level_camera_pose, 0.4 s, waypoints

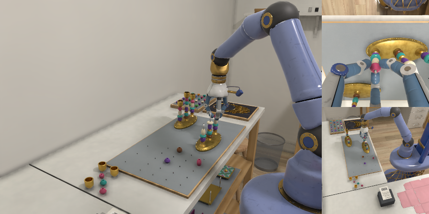R 236 402 1036, 0 100 0, -89 0 -46, 18, tips 0 -17 146, 15 8 147, -15 8 147. Base. Camera 1330, 0 33 94, 100 0 0
R559601509500600500411500454018t500500500i500500500m500500500 B500500500

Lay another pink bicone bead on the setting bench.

R559599509500600500411500454002t500505498i492496496m506497497
